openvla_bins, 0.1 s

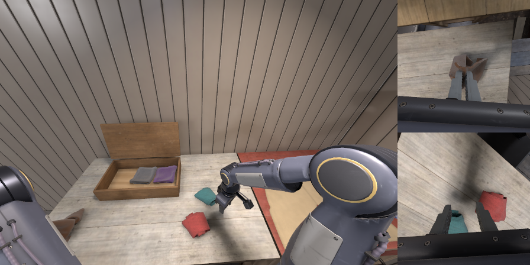R 121 335 601, 0 83 56, -72 39 -58, 43. L -650 376 504, 0 83 56, -99 -8 12, 6. Base. Camera 796, 0 -83 -56

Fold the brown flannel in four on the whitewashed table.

128 128 128 128 128 128 100 131 115 124 128 135 133 16 128 128 128
